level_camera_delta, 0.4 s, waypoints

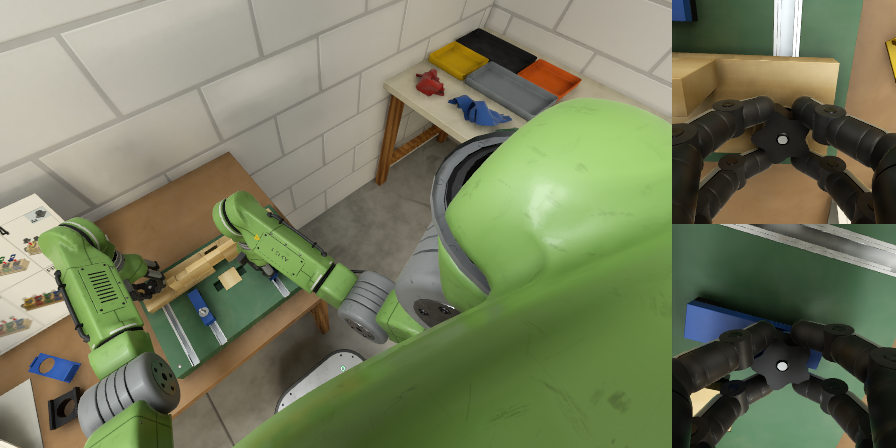R -188 739 302, 0 100 -1, 83 -1 -56, 8, tips 19 -12 144, 18 12 145, -18 13 145, -18 -14 146. L -479 737 239, 1 100 -1, -77 0 -64, 9, tips 19 12 146, 18 -13 146, -18 -14 146, -18 13 146. Base. Camera 818, 0 86 50, 100 0 0

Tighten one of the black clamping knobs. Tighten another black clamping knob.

R499499501501602500492t499507496i500484493m500485493r500518492 L499499501501602501491t499488495i500517492m500516493r500483493 B500500500
